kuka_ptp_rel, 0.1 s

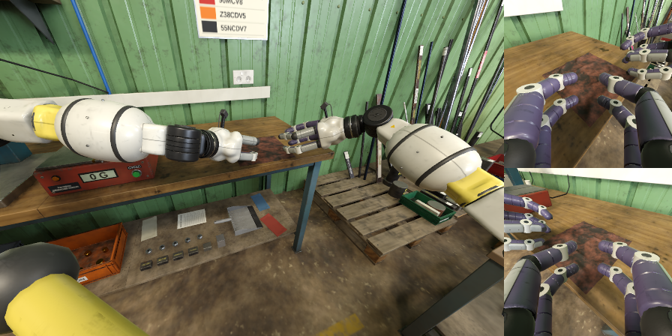R joints 86 9 -66 56 -62 55 -139, 932 190 939, 11 91 -39, 99 -12 0, 46, tips 29 -36 235, 29 36 235, -29 35 234, -29 -35 234. L joints 128 60 -120 133 -145 61 -1, 795 347 938, 92 -7 -39, -7 -100 0, 46, tips 29 36 235, 29 -36 235, -29 -36 234, -29 35 234. Torso joints 375. Camera 169 36 1259, 78 34 -53, 40 -91 0

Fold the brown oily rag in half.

R: PTP_REL {A1 -0.54, A2 0.35, A3 -0.21, A4 1.00, A5 -0.32, A6 -0.59, A7 0.29}
R: GRIP(45.4)
L: PTP_REL {A1 -0.79, A2 -0.19, A3 0.05, A4 0.13, A5 -0.90, A6 0.24, A7 0.61}
L: GRIP(45.8)
